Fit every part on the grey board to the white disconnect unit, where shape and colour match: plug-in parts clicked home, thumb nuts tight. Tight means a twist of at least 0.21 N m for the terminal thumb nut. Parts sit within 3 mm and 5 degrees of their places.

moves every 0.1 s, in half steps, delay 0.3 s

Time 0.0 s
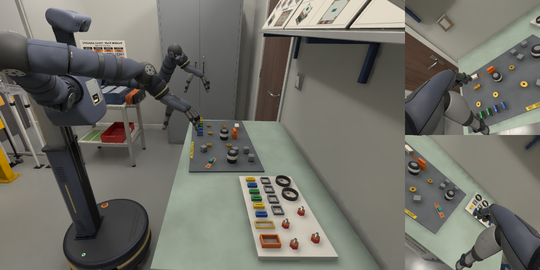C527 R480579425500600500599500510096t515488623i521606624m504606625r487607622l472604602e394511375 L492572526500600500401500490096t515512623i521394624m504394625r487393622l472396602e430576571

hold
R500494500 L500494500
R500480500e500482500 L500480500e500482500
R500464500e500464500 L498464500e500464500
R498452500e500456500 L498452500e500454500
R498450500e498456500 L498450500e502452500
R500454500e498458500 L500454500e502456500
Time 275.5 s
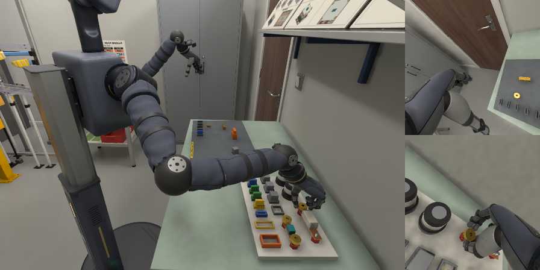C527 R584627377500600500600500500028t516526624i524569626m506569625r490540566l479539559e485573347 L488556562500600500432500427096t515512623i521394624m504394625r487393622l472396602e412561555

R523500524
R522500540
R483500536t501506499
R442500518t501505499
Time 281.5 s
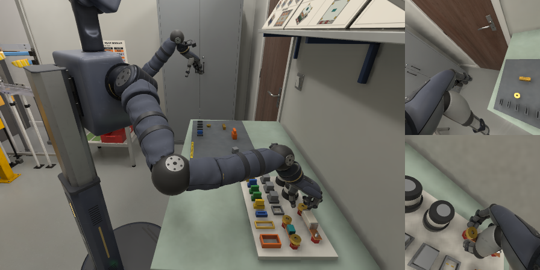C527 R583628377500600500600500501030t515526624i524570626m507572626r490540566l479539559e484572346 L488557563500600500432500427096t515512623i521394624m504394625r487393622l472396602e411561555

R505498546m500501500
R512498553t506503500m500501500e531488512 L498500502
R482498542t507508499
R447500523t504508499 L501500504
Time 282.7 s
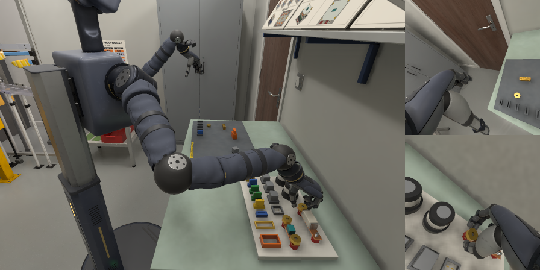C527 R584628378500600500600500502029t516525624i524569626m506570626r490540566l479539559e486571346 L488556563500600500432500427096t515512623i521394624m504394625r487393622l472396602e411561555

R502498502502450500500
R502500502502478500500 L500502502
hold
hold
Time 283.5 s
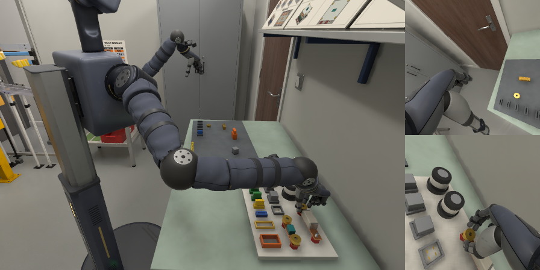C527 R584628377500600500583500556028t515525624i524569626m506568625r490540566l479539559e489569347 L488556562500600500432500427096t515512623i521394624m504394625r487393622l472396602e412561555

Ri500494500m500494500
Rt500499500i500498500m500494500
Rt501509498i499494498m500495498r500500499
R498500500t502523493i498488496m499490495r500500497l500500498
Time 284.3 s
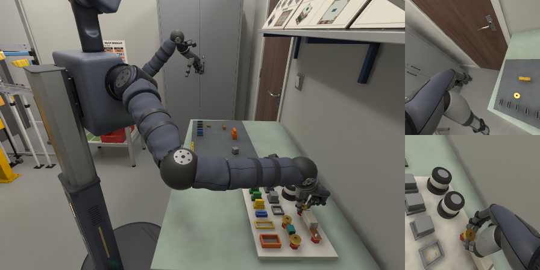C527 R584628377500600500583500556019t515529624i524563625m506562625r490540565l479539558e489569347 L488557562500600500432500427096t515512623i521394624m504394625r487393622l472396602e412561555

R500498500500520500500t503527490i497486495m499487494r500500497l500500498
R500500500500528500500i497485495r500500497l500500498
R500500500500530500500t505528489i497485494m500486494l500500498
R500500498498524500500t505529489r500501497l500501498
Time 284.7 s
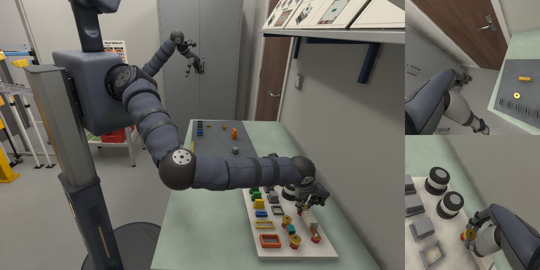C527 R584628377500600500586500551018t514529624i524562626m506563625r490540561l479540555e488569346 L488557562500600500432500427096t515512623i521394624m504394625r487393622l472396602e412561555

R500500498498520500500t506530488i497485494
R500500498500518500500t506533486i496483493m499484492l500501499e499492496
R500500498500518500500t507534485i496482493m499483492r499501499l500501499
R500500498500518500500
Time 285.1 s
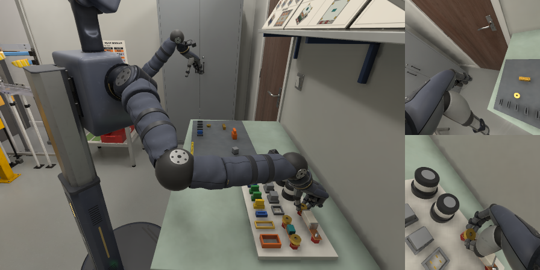C527 R584628377500600500594500534018t513530624i525562626m506563625r491541558l479540552e487568345 L488557562500600500432500427096t515512623i521394624m504394625r487393622l472396602e412561555

R500498498500518500500r499501499
R500500498500518500500r500501499
R500500498500518500500
R500498498498518500500
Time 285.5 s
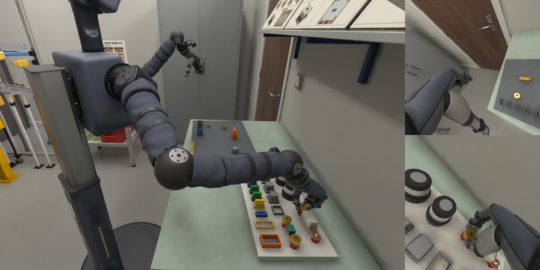C527 R584628377500600500598500521017t513530624i524562626m505563625r490542557l478542551e486567345 L488557563500600500432500427096t515512623i521394624m504394625r487393622l472396602e411561555

R500500498498518500500
R500500498500518500500
R500498498500518500500
R500500498500518500500t510534485
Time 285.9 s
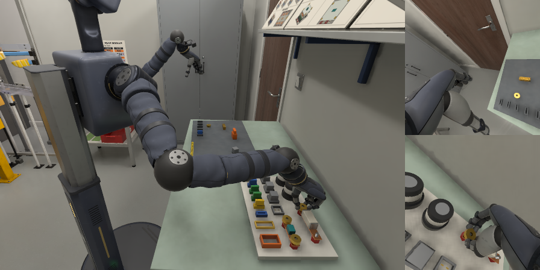C527 R584628377500600500600500506017t513530624i524562626m506563625r490543556l478542551e486569345 L488557563500600500432500427096t515512623i521394624m504394625r487393622l472396602e411561555

R500500498500518500500
R500498498500518502500e507498503
R500498498500518502500
R500498500498518500500
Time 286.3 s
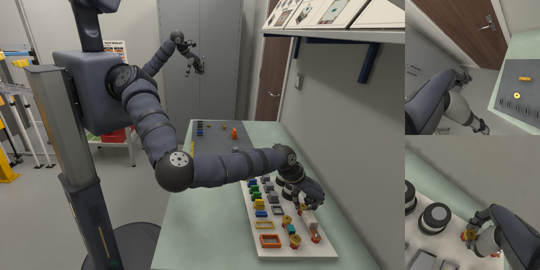C527 R584628377501600500600500495017t512530624i524562626m506563625r490543556l478542551e486570346 L488557562500600500432500427096t515512623i521394624m504394625r487393622l472396602e411561555

R500498500498520498500
R500498500500518500500t512534485i496481492
R500498500500518500500
R500498500500518500500
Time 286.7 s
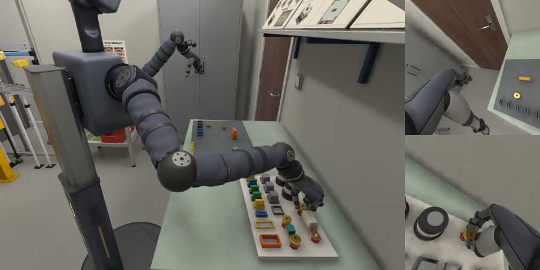C527 R584628377500600500598500481017t511530624i524562626m506562625r490543556l478542551e487570346 L488557562500600500432500427096t515512623i521394624m504394625r487393622l472396602e412561555

R500498500500518500500
R500498500500520500500t514535484
R500498500500518500500
hold
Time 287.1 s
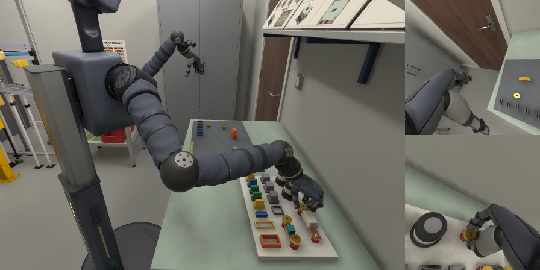C527 R584628377500600500595500469017t511530624i522562625m506562625r490543556l478542551e488571348 L488557562500600500432500427096t515512623i521394624m504394625r487393622l472396602e412561555

hold
R500498500500496500500t514531488i498483494m499486494
R500498500500490500500t507515496i499492498m500493498e499490494
R500498500500488500500t500499500i500501500m500501500
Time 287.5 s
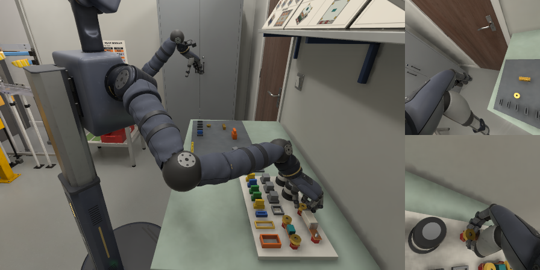C527 R584628377500600500592500460017t511530624i522562625m506562625r490543556l478542551e490572349 L488556562500600500432500427096t515512623i521394624m504394625r487393622l472396602e412561555

R500500500500484500500t500498500i500502500m500502500
R498500500500460502500t500498500i500503500m500503500
R498500500500436502500t500497500i499504500m500504500
R498500500500426500500t501494500i500507500m500507500r500498502l500499502
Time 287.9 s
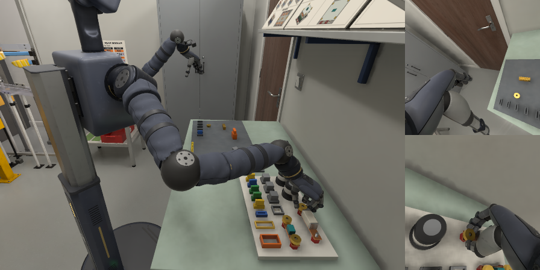C527 R584628377500600500595500468020t511528624i523563626m506563625r490543556l478542551e489571348 L488556562500600500432500427096t515512623i521394624m504394625r487393622l472396602e412561555

R498500500500426500500t503496500i501505500r500498506l501497503
R500500500500428500500i501502500m500503500r500500505l500498505
R502500500502430500500t503500500r500500503l500499503 L500500500
R502498500502446498500t502501500r500500502l500500502
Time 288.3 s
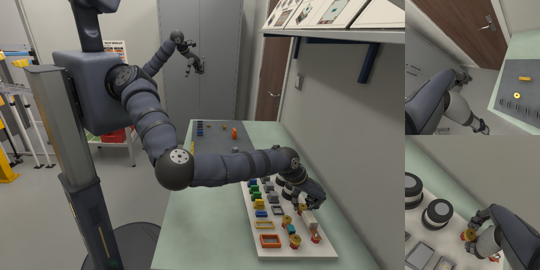C527 R584628377499600500599501515031t511523624i522570626m506569625r490541557l478541552e487568345 L488556562500600500432500427096t515512623i521394624m504394625r487393622l472396602e412561555

R500498500502474498500r500500502l501500502
Rr500500502
Rr500500502
Rr500500502l500500502
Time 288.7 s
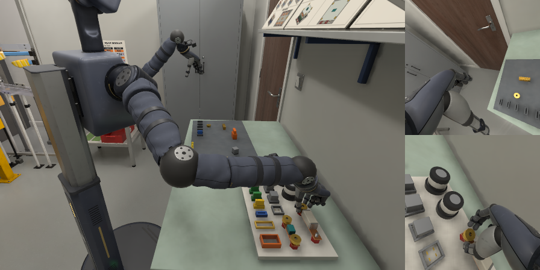C527 R585628377500600500583500556032t515523624i523570626m506571625r490541562l478539556e489567346 L488557562500600500432500427096t515512623i521394624m504394625r487393622l472396602e412561555

hold
Rt500504500i501494500m501496500r500499502l500500502
Rt500505500m501495500
Ri500493500m500495500
Rt500504500i500493500m500495500
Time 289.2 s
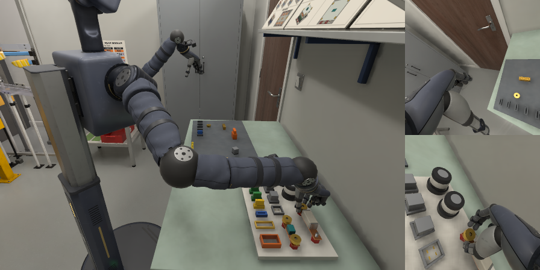C527 R584628377500600501583499556032t515523624i523570626m506570625r490541565l479539559e489567346 L488557562500600500432500427096t515512623i521394624m504394625r487393622l472396602e412561555

Rt500499500i500498499m500495500
Rm500495500
R498500500t501508498i499493498m500497498
Rt502521494i498487497m499493496r500500497l500500498
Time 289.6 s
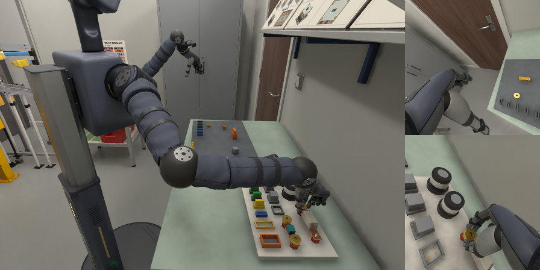C527 R584628377500600501583499556022t515527625i524564627m506564626r490540566l479539560e489567346 L488556562500600500432500427096t515512623i521394624m504394625r487393622l472396602e412561555

R498500500500502500500t503528491i497485496m499490495l501500497
R498500500498510500500t503526491i497485495r500500497
R498500500498518500500m500490496r500500497l501501497
R500500500500526500500i498484495r500500497
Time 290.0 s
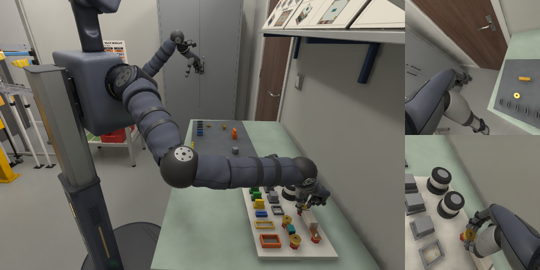C527 R584628377500600501583499556019t514528624i524562626m506562625r490540565l479539559e489567346 L488557562500600500432500427096t515512623i521394624m504394625r487393622l472396602e412561555

R500500500500530500500t506524492r500500497l500500498
R500500498500526500500i497486495r500500497l500500498
R500500498500520500500t509528489i496485494m499487494l500500498
R500500498500518500500t510531487i496483493m499485493r500501497l500501498e496508501
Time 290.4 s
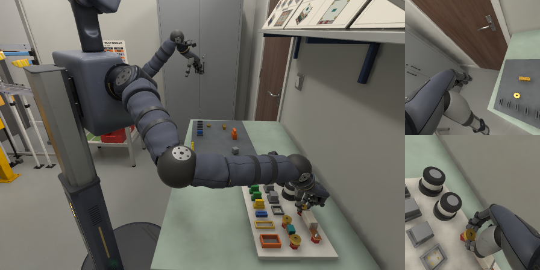C527 R584628377500600500590500543018t511529624i525561626m506563625r490540561l479540555e488566345 L488557562500600500432500427096t515512623i521394624m504394625r487393622l472396602e412561555

R500500498498518500500t511534485i496482492m499484492l500501498
R500500498498518500500t513534486e496510503
R500500498500518500500i496482493m499483492r499501499l500501499
R500500498500520500500t515534485l500501499
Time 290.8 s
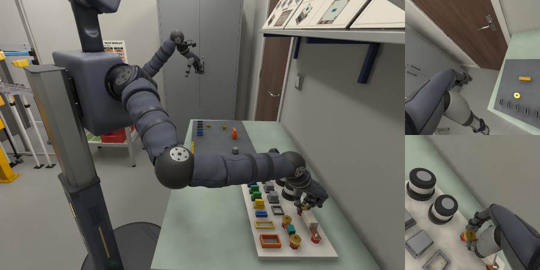C527 R584628377500600500596500528017t509529623i525560626m507563625r490540558l479540553e487567344 L488557562500600500432500427096t515512623i521394624m504394625r487393622l472396602e412561555

R500500498500520500500
R498500498500518500500t517535485r500502499
R498500498500518502500
R500500498500520502500
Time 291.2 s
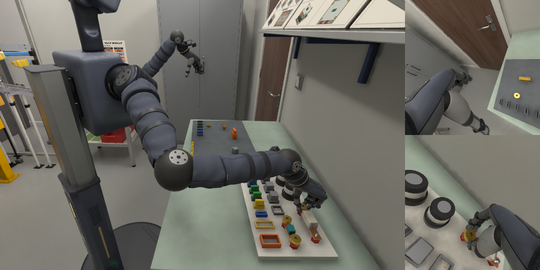C527 R584628377500600500599500515017t508529623i524560626m508563625r490541557l478542551e486568345 L488557562500600500432500427096t515512623i521394624m504394625r487393622l472396602e411561555

R500500498498520500500t518535485m497481491
R499500496498520500500t509534485
R499500494500520500500
R499500494500518500500
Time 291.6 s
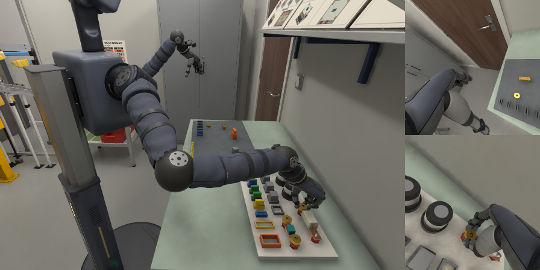C527 R584628378500600500600500502017t517529624i524559625m508564625r490543556l478542551e486570345 L488557563500600500432500427096t515512623i521394624m504394625r487393622l472396602e411561555

R499500494500518500500e506498501
R498500492500520500500
R498500492498520500500t505533485i497486494
R494500489498520502500t493517492i497485494m499482492 L499496496
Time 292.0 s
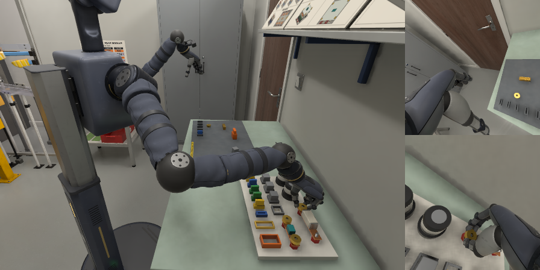C527 R584628378500600500599500490017t516529624i524558625m506564625r490543556l478542551e486571346 L488557563500600500432500427096t515512623i521394624m504394625r487393622l472396602e411561555

R489498488498520502500 L495496495
R487498488498520502500i498485494m499483493
R487500488498520500500t493515492i498484493m500482492
R488500490498520502500i498483493
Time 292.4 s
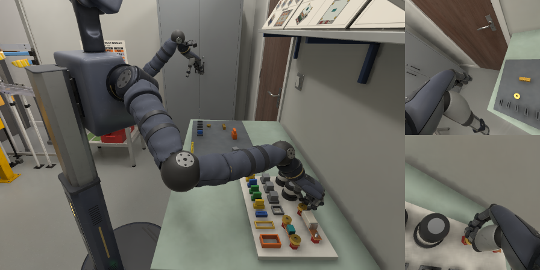C527 R586628378501600501597499476000t526549618i522554624m506560625r490543556l478542551e488571347 L489557563499600500432500427096t515512623i521394624m504394625r487393622l472396602e412561555

R488500490500518502500t493516492m500481491
R488500492t493517491i496482492
R489500496498504502500t491519491i491483493m495480491 L492496500
hold
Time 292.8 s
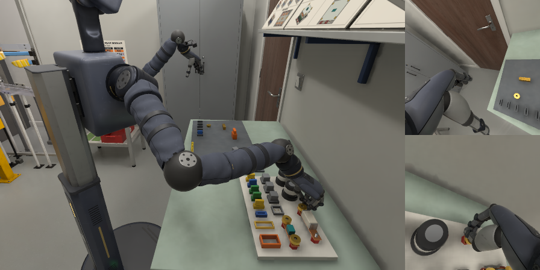C527 R586627377501600500592499461000t529548619i528554625m510560626r490543556l478542551e490572349 L489557562499600500432500427096t515512623i521394624m504394625r487393622l472396602e412561555

Ri497481491m497479490
Rt497513493m504484491
Rt495504498i501485494m503490494r500499502l500499501
R486504503t492485504i498504499m499504498r500499504l501499503
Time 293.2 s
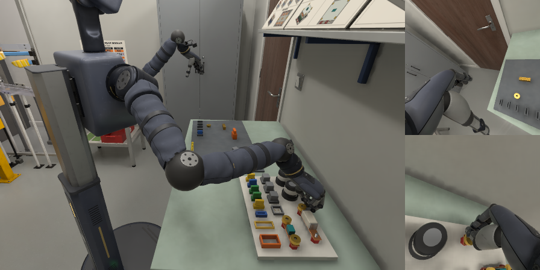C527 R586627377501600500592499460000t525552618i517556626m501555625r490543556l478542551e490572349 L488557563499600500432500427096t515512623i521394624m504394625r487393622l472396602e412561555

R487504507t488472507i499512500m499513500r500497507l501497506
Rt489468507i501514499m500515500r500498508l501498507 L495500503
Rt487464507m499514501
R488510492t485463506m499505501r500500502 L499498496
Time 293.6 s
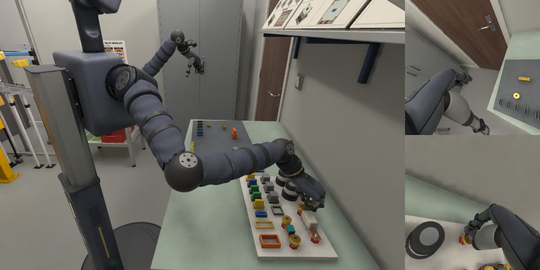C527 R586627377501600500591499459000t528551617i523559626m507558624r490542559l478541553e490572349 L488557562499600500432500427096t515512623i521394624m504394625r487393622l472396602e412561555

Rt486479501r500500501l500500501
Rt497501500m500498500
R501500504500494500500t502510500
R501498504500488500500t504511500
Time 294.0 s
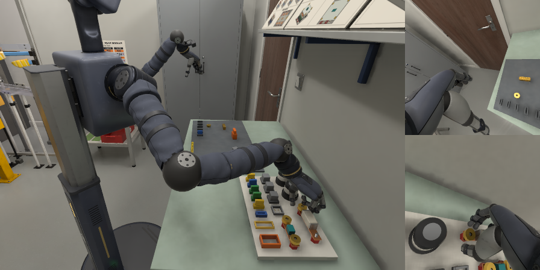C527 R584628376500600500591500459043t514513625i524571625m506573625r490540565l479539559e490572349 L488556562500600500432500427096t515512623i521394624m504394625r487393622l472396602e412561555

R498498500500486500500
R500500498500482500500
R500500500500462500500
R500500500500442500500e484480483
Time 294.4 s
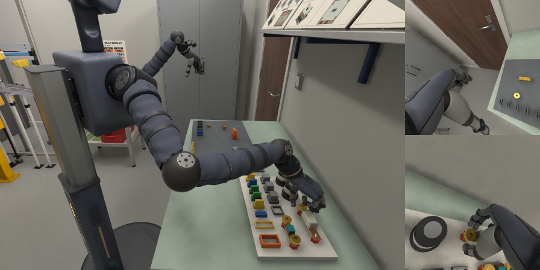C527 R584628377500600500594500465036t514520625i524571625m506571625r490540566l479539559e489572348 L488557562500600500432500427096t515512623i521394624m504394625r487393622l472396602e412561555

R498500500500434502500
R500498500502436500500 L498500500
R500498500502460498500
hold
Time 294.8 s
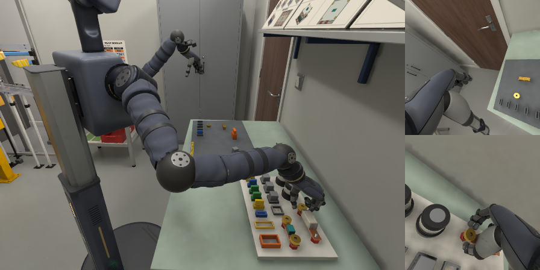C527 R584628377499600500600501497035t514522625i524571625m506571625r490540566l479539559e487570346 L488556562500600500432500427096t515512623i521394624m504394625r487393622l472396602e412561555

hold
hold
R500502498t501504500i500496500m500496500
Rt501505500m500495500
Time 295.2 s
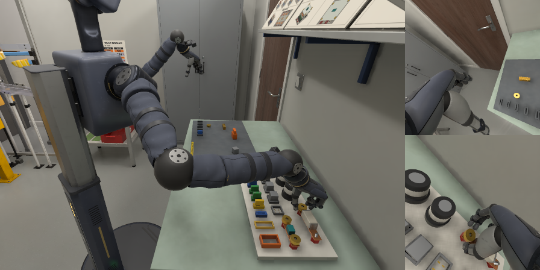C527 R584628377500600500598500521035t514522625i524571625m506571625r490540566l479539559e486567345 L488556562500600500432500427096t515512623i521394624m504394625r487393622l472396602e412561555

Rt500505500i500496500m500495500
R498500500t500505500i500496500m500495500
R498500500500510500500t500500499i500496500m500495500
R500500500500520500500i500496500m500495500
R500500500500526500500t500499500i500495500m500500499
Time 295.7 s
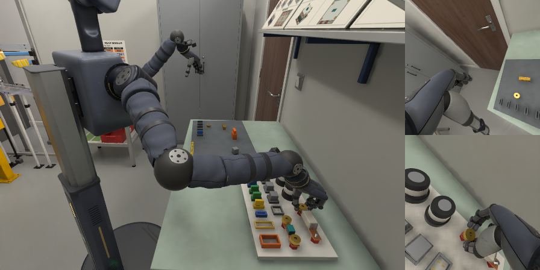C527 R584628377500600500598500521027t515525625i524567625m506567625r490540566l479539559e486567345 L488556562500600500432500427096t515512623i521394624m504394625r487393622l472396602e412561555

R500500500498528500500i500495500m500501499
R498500500498528500500t501506499i499498499m500495498
R498498498500526500500t502519495i498492497m499489497r500501498l500501498e505502503
R498500498500524500500t502520494m499488496r500500497l501500497
